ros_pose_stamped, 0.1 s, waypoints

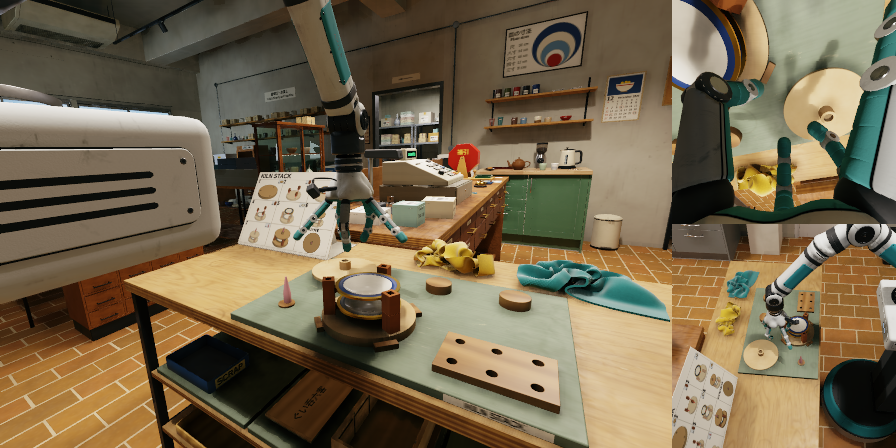R 612 65 139, 0 -1 -100, 94 34 -1, 66, tips 0 -47 147, 113 -37 129, 22 31 146, -22 31 147, -113 -36 129. Base. Camera 40 -279 325, 81 54 -22, 55 -84 -4
pose: {position: {x: 0.6123, y: 0.0646, z: 0.1386}, orientation: {x: 0.575, y: 0.818, z: -0.004, w: 0.000}}
gripper: {position: 0.0657}
thumb: {thumb_x: 0.0000, thumb_y: -0.0471, thumb_z: 0.1465}
index: {index_x: 0.1131, index_y: -0.0367, index_z: 0.1289}
middle: {middle_x: 0.0220, middle_y: 0.0307, middle_z: 0.1465}
ring: {ring_x: -0.0220, ring_y: 0.0306, ring_z: 0.1466}
little: {little_x: -0.1129, little_y: -0.0364, little_z: 0.1292}
base: {forward: 0.0000, left: 0.0000, turn_left: 0.000}

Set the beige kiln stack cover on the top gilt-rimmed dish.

pose: {position: {x: 0.6354, y: 0.0849, z: 0.1376}, orientation: {x: 0.571, y: 0.821, z: -0.002, w: 0.001}}
gripper: {position: 0.0543}
thumb: {thumb_x: 0.0000, thumb_y: -0.0361, thumb_z: 0.1465}
index: {index_x: 0.1130, index_y: -0.0366, index_z: 0.1290}
middle: {middle_x: 0.0196, middle_y: 0.0274, middle_z: 0.1465}
ring: {ring_x: -0.0197, ring_y: 0.0274, ring_z: 0.1465}
little: {little_x: -0.1129, little_y: -0.0363, little_z: 0.1294}
base: {forward: 0.0003, left: 0.0001, turn_left: 0.001}
